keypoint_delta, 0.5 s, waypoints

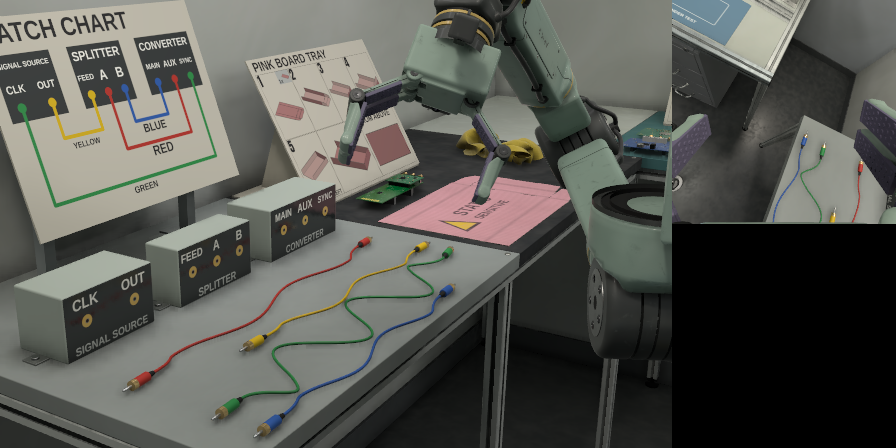R 71 218 816, -33 73 -60, -94 -29 17, 120. Camera 489, 0 31 95, 100 0 0

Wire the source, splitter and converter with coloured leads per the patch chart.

R473518513457487508542513493
